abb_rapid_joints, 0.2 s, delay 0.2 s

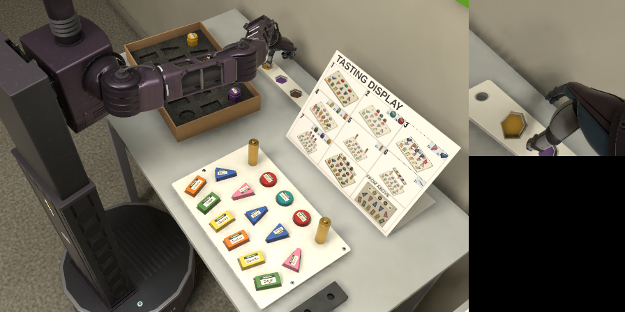R joints 83 19 -104 56 59 -51 64, 683 -110 41, 0 0 -100, 99 -16 0, 73, tips 13 -4 104, 20 82 105, 6 81 105, -8 34 56, -18 33 50. Torso joints 696. Base. Camera -304 -921 1119, 43 45 -78, 72 -69 0
MoveAbsJ [82.8,18.7,-104.2,55.8,59.1,-50.8,63.6], vmax, fine, tool0;
g_MoveTo 72.6;
Set_thumb [13.1,-3.6,104.1];
Set_index [19.7,81.9,105.5];
Set_middle [5.6,81.4,105.3];
Set_ring [-8.4,33.8,55.7];
Set_little [-18.0,33.0,50.3];
Set_torso [696.0];
Set_base [0.0,0.0,0.0];

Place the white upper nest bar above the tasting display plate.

MoveAbsJ [86.6,27.0,-106.3,69.0,57.5,-53.3,68.9], vmax, fine, tool0;
Set_thumb [13.1,-3.5,104.1];
Set_middle [5.5,82.1,104.9];
Set_ring [-8.4,33.9,55.1];
Set_little [-17.9,33.0,50.4];
Set_base [-0.2,-0.1,0.0];
